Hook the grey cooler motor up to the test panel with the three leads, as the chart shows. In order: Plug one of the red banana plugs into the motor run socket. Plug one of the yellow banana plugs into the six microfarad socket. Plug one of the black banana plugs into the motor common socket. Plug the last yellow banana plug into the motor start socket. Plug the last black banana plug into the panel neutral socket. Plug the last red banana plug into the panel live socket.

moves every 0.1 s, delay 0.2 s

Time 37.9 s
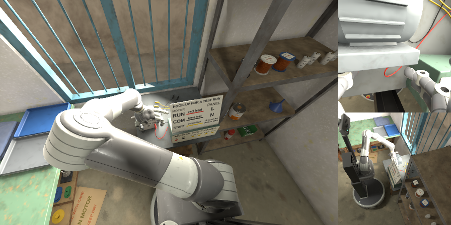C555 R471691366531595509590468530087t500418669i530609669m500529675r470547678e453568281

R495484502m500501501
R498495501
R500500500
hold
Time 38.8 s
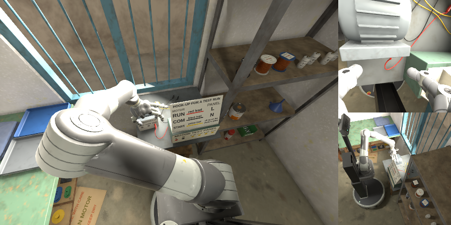C555 R469679366531595509590468530077t500434674i530622659m500534666r470602673e457561277

R507491521499511501500t500504500m500494499
R509490529500515502500t500506500m500495500
R511490536500519503500t500506500m500495500
R512494543500523503500t500503500
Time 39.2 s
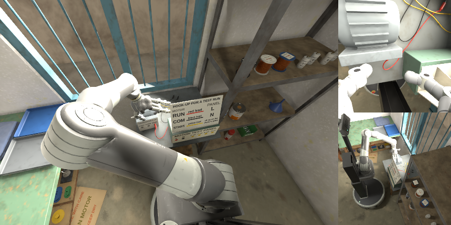C555 R471675373530595504594469517060t500444676i530624657m500527660r470623659e457563285

R511506546500525504500t500499500
R508518545501526504500t500496500
R506525544501526504500t500494500
R504528544502526504500t500493500
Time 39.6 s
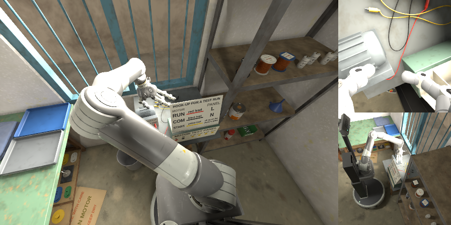C555 R475675392525596494595474482051t500448676i530624657m500522660r470623659e457574307

R501529543503526504500t500489501i500498502m500494497r500501499
R499529541503526504500t500485500i500501500m500500501r500502498
R501531539504526504500t500496500m500501501
R504533537505526504500t500500499
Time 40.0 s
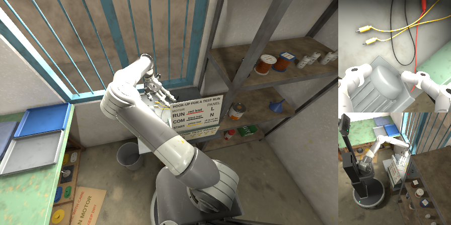C555 R475687411517598487581478445058t500439676i530624657m500520659r470622659e462592329

R501533531504525503500
R497532524504523502500t500502500
R494530516504519502500t500504500i500501499e506529510
R493525510504515502500t500506500
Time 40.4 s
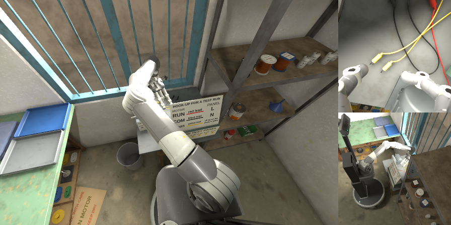C555 R476700425509599486557483419063t500436676i530624658m500522660r470622660e469605340

R495519505503511501500t500506500
R496512503503507501500
R498506502502503501500t500503500
hold
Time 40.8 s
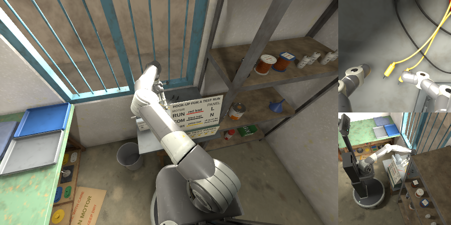C555 R473711430504599487535487407058t500440676i530623658m500522660r470622660e472616344

Rt500499500
Rt500495501
Rt500498501i500499500m500490495r500501499
Rt500510501i500496503m500481489r500497502
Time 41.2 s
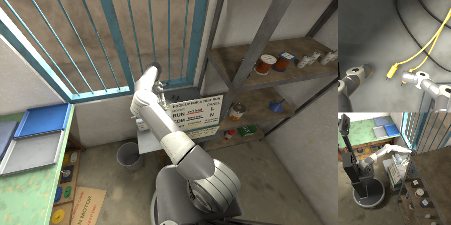C555 R473712431503599490533489406056t500443675i530623658m500522660r470622660e471616343

Rt500520499i500493506m500476485r500494505
Rt500519499i500494505m500484491r500493506
Rt500515499i500495504m500494499r500494504
Rt500508499i500495503m500501503r500495503
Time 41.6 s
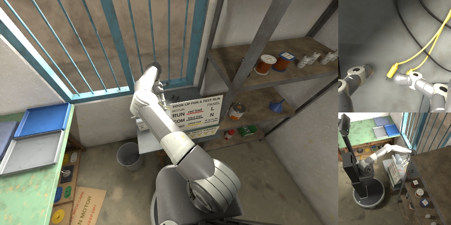C555 R473712431503599490533490406025t500453676i530615665m500501648r470615665e471616343

Ri500496503m500502503r500495503
R500499500t500515496i500498501m500502502r500493504
R500494500t500511493i500519485m500514511r500514490
R500487499t500508486i500519485m500522510r500518486
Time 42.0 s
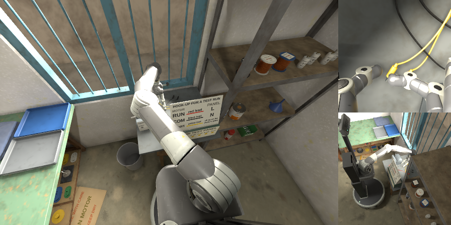C555 R473713430503599489533489406012t500464674i530607671m500499650r470608670e471616343

R500482499t500503487r500514489
R500482500i500505495m500511502r500507494
R501489501i500501499
Rm500502500
